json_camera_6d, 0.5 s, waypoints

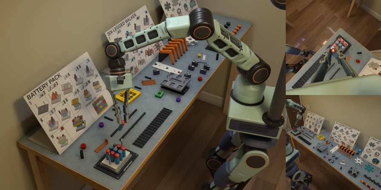R -83 96 1474, 10 98 15, -90 15 -40, 17. Base. Camera 1173, 1 -79 -61
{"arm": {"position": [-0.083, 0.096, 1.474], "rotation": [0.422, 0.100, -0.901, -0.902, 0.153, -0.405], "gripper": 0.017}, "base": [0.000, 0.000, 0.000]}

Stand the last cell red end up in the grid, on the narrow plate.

{"arm": {"position": [-0.117, 0.104, 1.462], "rotation": [0.206, -0.192, -0.960, -0.963, 0.136, -0.233], "gripper": 0.000}, "base": [0.000, 0.000, 0.000]}
